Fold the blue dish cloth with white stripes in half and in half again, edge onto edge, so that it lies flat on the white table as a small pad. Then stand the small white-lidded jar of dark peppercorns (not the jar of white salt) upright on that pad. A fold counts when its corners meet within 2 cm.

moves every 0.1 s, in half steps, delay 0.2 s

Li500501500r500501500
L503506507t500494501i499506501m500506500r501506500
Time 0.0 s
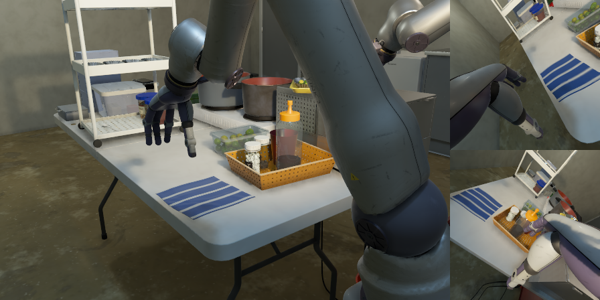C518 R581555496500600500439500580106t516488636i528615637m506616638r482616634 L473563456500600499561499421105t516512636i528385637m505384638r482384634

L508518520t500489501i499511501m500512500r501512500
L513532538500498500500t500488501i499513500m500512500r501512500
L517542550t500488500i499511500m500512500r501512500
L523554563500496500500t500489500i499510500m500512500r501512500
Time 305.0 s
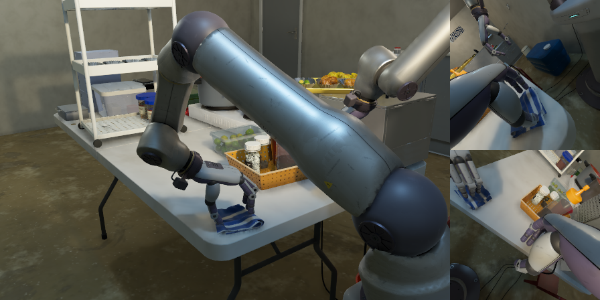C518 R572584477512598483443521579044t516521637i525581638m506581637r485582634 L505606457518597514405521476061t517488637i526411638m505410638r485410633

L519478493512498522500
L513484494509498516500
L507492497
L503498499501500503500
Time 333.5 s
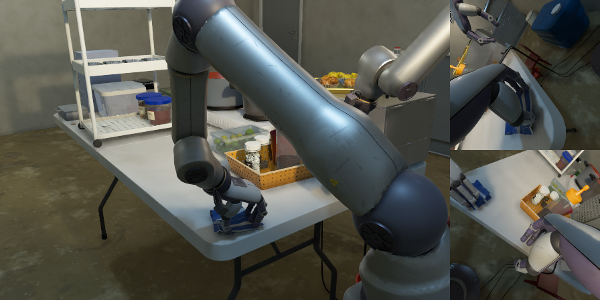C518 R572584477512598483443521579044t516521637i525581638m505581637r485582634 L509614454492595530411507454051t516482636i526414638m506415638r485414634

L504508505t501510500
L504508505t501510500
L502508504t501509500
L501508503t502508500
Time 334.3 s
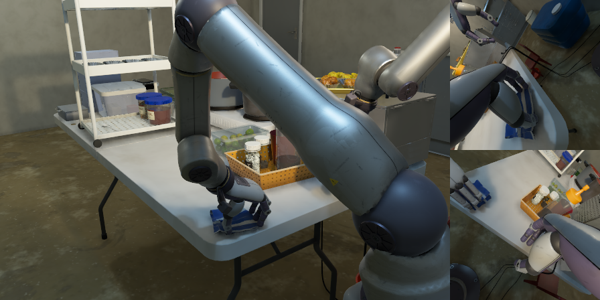C518 R572584477512598483443521579044t516521637i525581638m506581637r485582634 L510614455491595530411507454065t516490637i526408638m505408638r485408634

L496502499506500487500
L492498497510500478500
L492500497509500482500t503505500
Lt503504500
hold
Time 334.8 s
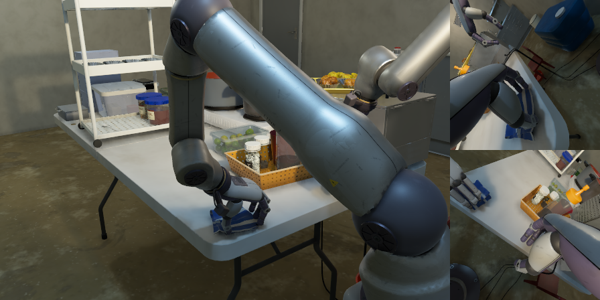C518 R572584477512598483443521579044t516521637i525581638m505581637r485582634 L510613455498594533412514455066t516491637i526408638m505408638r485408634

hold
L496506499502500494500t502496500i500505500m500505500r500505500
L492504497504500491500t501495500
L491506496504500491500t501495500i500505500m500505500r500505500
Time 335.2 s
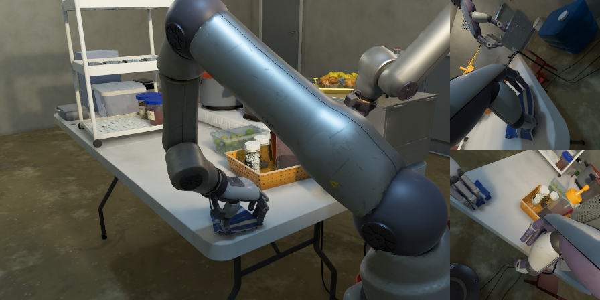C518 R572584477512598483443521579044t516521637i525581638m506581637r485582634 L510613455501594535412517455066t516491637i526408638m505408638r485408634

L494506498504498493500t501495500i500504500m500504500r500504500
L496506499503498495500t501495500
L494508498502498494500
Li500503500m500501500r501506500
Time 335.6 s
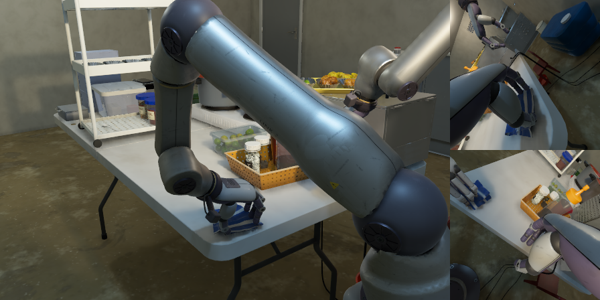C518 R572584477512598483443521579044t516521637i525581638m505581637r485582634 L508612454504593537414522455055t515486636i526414638m505414638r485414634

L499506502500500500500t502496500i500504499m500502500
Lt502496501i500504500m500502500r500505500
Lt502499501i500498500m500499500r500496500
Lt502501501m500499500
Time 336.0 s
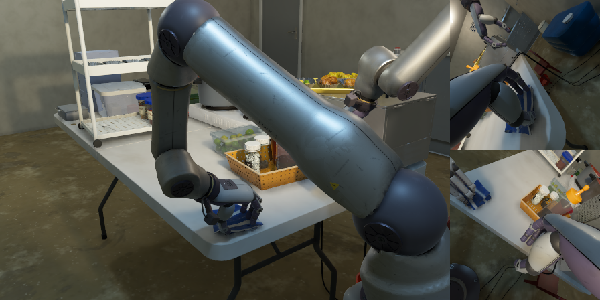C518 R572584477512598483443521579044t516521637i525581638m505581637r485582634 L508613454505593537414523454048t515482636i525418638m506416638r486419634

Lt503502501
L502506501500500500500
L503508502496500509500
L505512503492500516500t504502500
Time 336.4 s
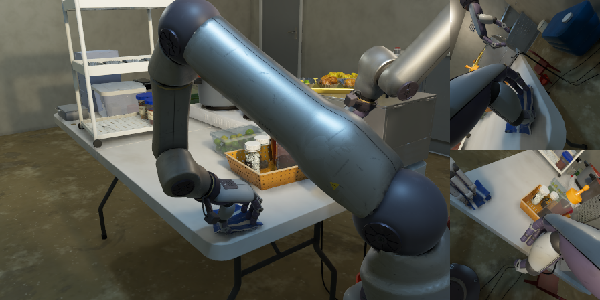C518 R572584477512598483443521579044t516521637i525581638m505581637r485582634 L508613454505593537414523454048t515480637i525416638m505416638r485416634

L507514504488500521500
L505514503488500521500t504503500
L503510502492500512500
Lt504503501
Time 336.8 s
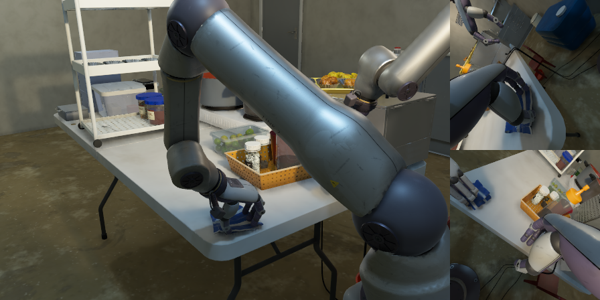C518 R572584477512598483443521579044t516521637i525581638m505581637r485582634 L508614454494594532412510453047t515480636i525416638m505416638r485415634

hold
hold
L502508501500502500500t503509500i501494500m500494500r499494500
L504508501500504500500t503511500i501492500m500493500r499493500
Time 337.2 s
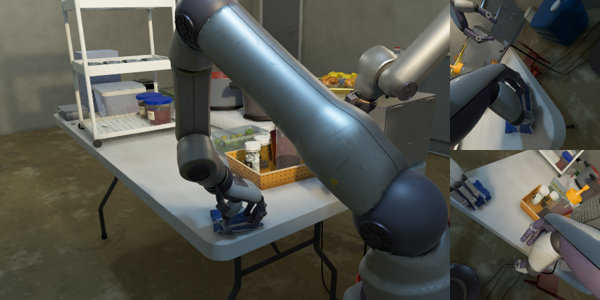C518 R572584477512598483443521579044t516521637i525581638m506581637r485582634 L508614454489595529412504453049t517481637i525416638m505416638r485415634

L506508502t502512500i501491500
L506508502500502500500t502510500i501493500r500498500
hold
L502508501500502500500
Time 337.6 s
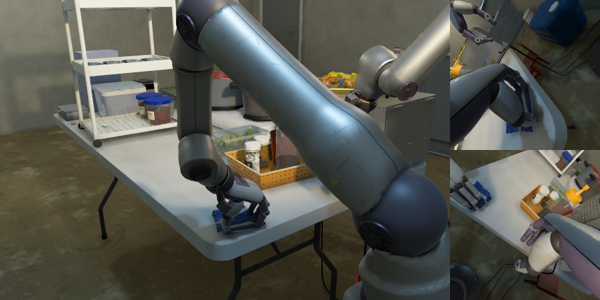C518 R572584477512598483443521579044t516521637i525581638m505581637r485582634 L509614455489595529411504455062t517488637i526409638m505409638r485409634

hold
Lt500497500i500502500m500501500r500504500
Lt500494500i500503500r500505500
hold
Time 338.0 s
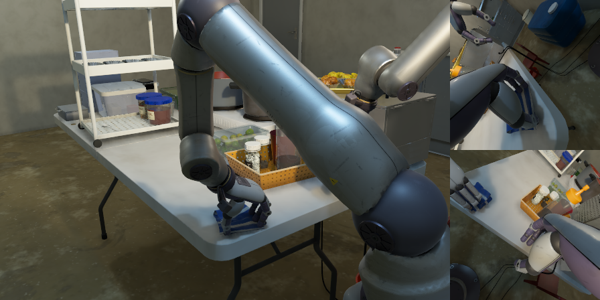C518 R572584477512598483443521579044t516521637i525581638m505581637r485582634 L510614455489595530410503456067t517492637i526407638m506409638r485409634

Lt500494500
Li500504500m500501500r500501500
Lt501495500r500501500
Lm500501500
Lm500501500r500501500
L498504499t501498500r500501500
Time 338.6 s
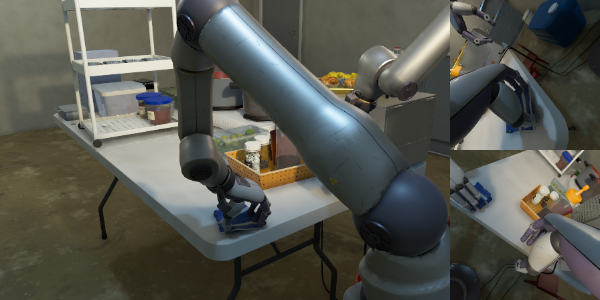C518 R572584477512598483443521579044t516521637i525581638m505581637r485582634 L510614455489595530410504456060t515487637i526409637m505411638r485414634

L498496499
L500486500497500501500m500501500r500502500
L502476504494504501500
L504470508491512499500
L505476511488518497500t500502500i500498500m500497500r499493500
L508486513483520496500
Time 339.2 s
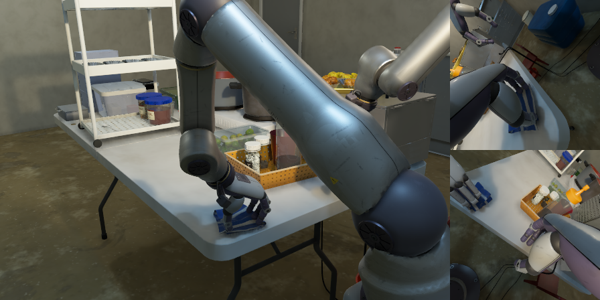C518 R572584477512598483443521579044t516521637i525581638m506581637r485582634 L510611455490596528410503457057t516485637i526411638m506412638r485416634

L509494516481522497500t500502500m500498500
L507496514479524498500
L506500513481522499500
L507500512484518499500
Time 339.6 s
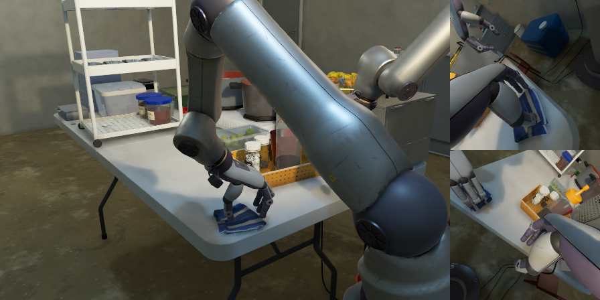C518 R572584477512598483443521579044t516521637i525581638m505581637r485582634 L512608457496598518404501471061t516487637i526410638m506409638r485410634

L504502508489514498500
L504502505494508498500
L502500504497504501500
hold
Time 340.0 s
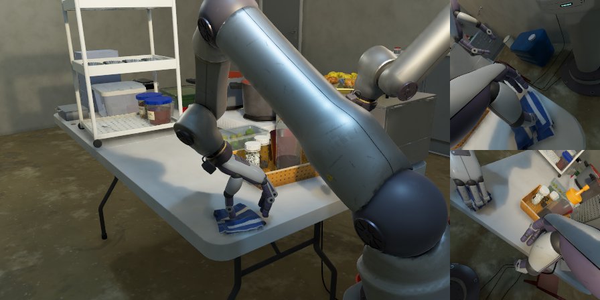C518 R572584477512598483443521579044t516521637i525581638m506581637r485582634 L513608459499600506401500485061t516487637i526409638m505409638r485409634

hold
L499504494509498501500t500496500i500503500m500503500r500503500
L497508491521498502500t500494500i499505500m500505500r500505500
L495508489527496503500i499505500m500505500
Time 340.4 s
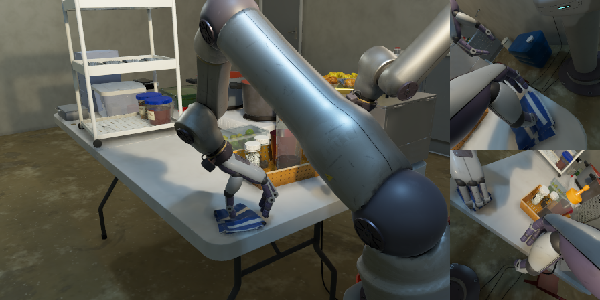C518 R572584477512598483443521579044t516521637i525581638m506581637r485582634 L513608460499600505401500487061t516487637i526409638m505409638r485409634

L497508491527496503500t500496500i500505500m500505500r500505500
L495508489524496504500t500501500i500500501m500501500
L497508491519498503500t500497500i500502500m500501500
L497506493513498502500t500499500m500502500
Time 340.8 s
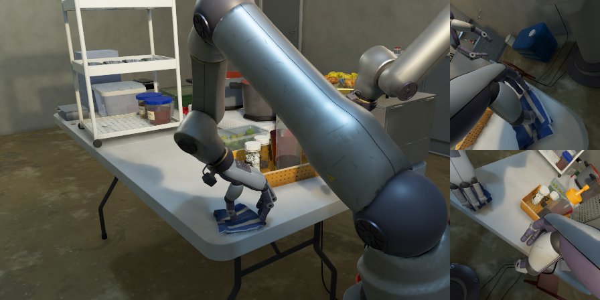C518 R572584477512598483443521579044t516521637i525581638m506581637r485582634 L512610458496597522401500484050t516482637i526415638m506415638r485414634

L499504497509500501500t500498500m500501500
L498502499504500501500t501494500i500504500m500502500
Lt500499500i500500501m500500501
Lt500496500i500502500m500502500
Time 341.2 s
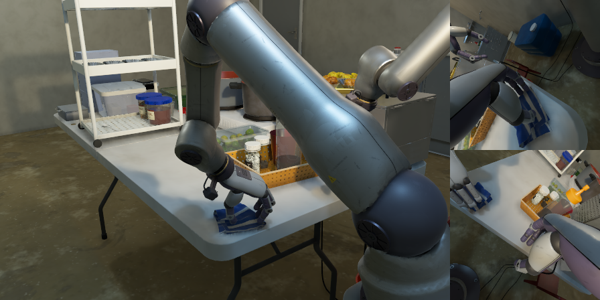C518 R572584477512598483443521579044t516521637i525581638m506581637r485582634 L512611457494594533401500483047t516480637i525417638m505417638r485417634

Lt500502500i500499500m500500499
Lt500502500m500500499
L502508501501504498500m500499500
L502516501501506498500
L500518500500504500500
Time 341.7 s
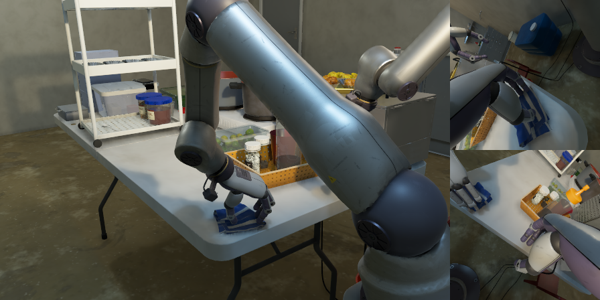C518 R572584477512598483443521579044t516521637i525581638m506581637r485582634 L512611457494594534401500483044t517479637i525418638m505418637r485417634

L501516498
hold
hold
L496506499t500504500i500496500m500497500r500497500
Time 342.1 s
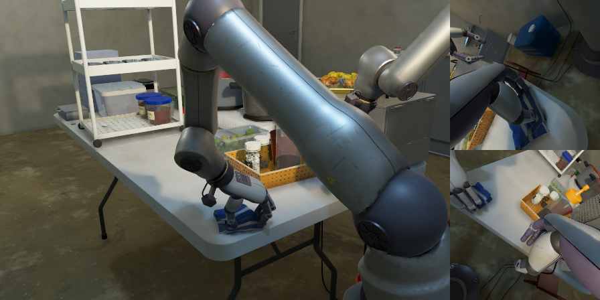C518 R572584477512598483443521579044t516521637i525581638m505581637r485582634 L512614457496594534401501486045t516479637i525418638m506417638r485417634

L494506498t500507500i501493500m500495500r500495500
L494506498t500507500i501493500
L494504498t500506500i501493500
Li501494501
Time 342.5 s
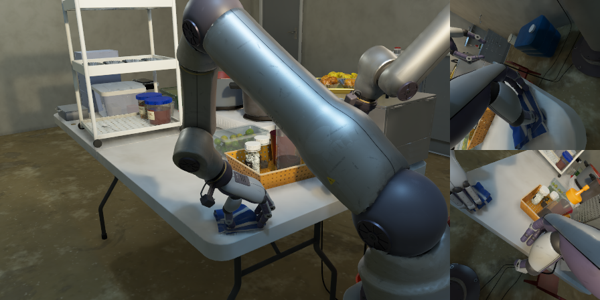C518 R572584477512598483443521579044t516521637i525581638m505581637r485582634 L511614457496594534401501486053t516483637i526415637m505414638r485413634

L498504499
L498504499t501501500
hold
L500506500t501500500i500498500
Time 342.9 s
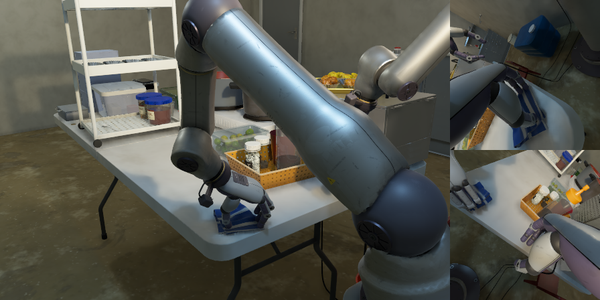C518 R572584477512598483443521579044t516521637i525581638m506581637r485582634 L511614457496594534401501486059t516487637i526411638m505412638r485412634

Lt501499500i500499500r500501500
Lt500495500i500502500m500501500r500505500
hold
Li500502500
Lt500497500i500503500m500502500r500502500
Lr500502500
